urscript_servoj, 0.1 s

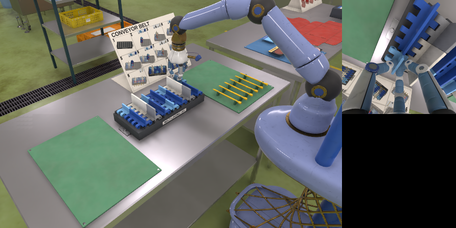R joints -7 46 13 70 -13 64 -68, 623 140 85, 3 -3 -100, 0 100 -3, 1, tips 0 -12 145, 5 5 144, -5 5 144. Torso joints 530. Base. Camera -133 914 725, 56 -54 -62, -69 -72 0
servoj([-0.1299, 0.8107, 0.2270, 1.2151, -0.2208, 1.1185, -1.1854])
rq_move(253)
set_thumb([0.000, -0.012, 0.145])
set_index([0.005, 0.005, 0.144])
set_middle([-0.005, 0.005, 0.144])
set_torso([0.530])
set_base([0.000, 0.000, 0.0000])

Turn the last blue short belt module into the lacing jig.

servoj([-0.1303, 0.8150, 0.2264, 1.2154, -0.2217, 1.1137, -1.1847])
rq_move(228)
set_thumb([0.000, 0.008, 0.133])
set_index([-0.017, -0.009, 0.126])
set_middle([0.016, -0.009, 0.126])
